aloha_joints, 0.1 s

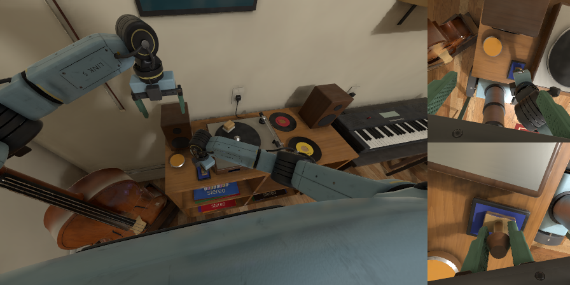R joints 37 9 -66 77 -143 87 119, 399 -25 49, 0 0 -100, -88 -47 0, 26. L joints 79 21 -73 88 -101 103 -116, 480 77 348, 0 0 -100, 0 -100 0, 110. Torso joints 450. Camera 92 -14 672, 58 -11 -81, -19 -98 0
[1.376, 0.364, -1.271, 1.534, -1.767, 1.789, -2.022, 1.00, 0.645, 0.163, -1.148, 1.338, -2.490, 1.512, 2.077, 0.23, 0.450]

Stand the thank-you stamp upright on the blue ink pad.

[1.377, 0.364, -1.271, 1.534, -1.767, 1.789, -2.022, 1.00, 0.644, 0.163, -1.148, 1.337, -2.491, 1.509, 2.077, 0.43, 0.449]
